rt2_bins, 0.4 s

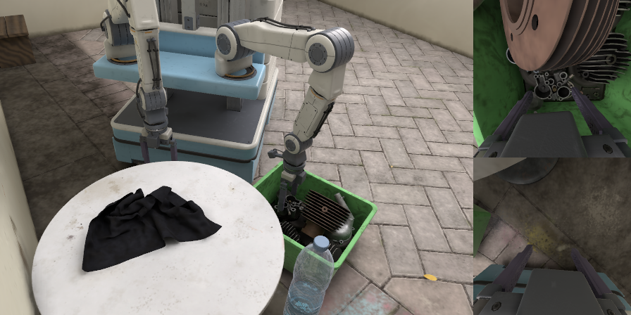R 515 1 222, 0 0 -100, 0 -100 0, 80. L 445 412 104, 0 0 -100, 92 -39 0, 80. Camera 1322 392 960, -77 -14 -62, -21 98 4

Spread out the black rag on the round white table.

0 140 127 201 128 128 128 0 133 125 195 128 128 128 0
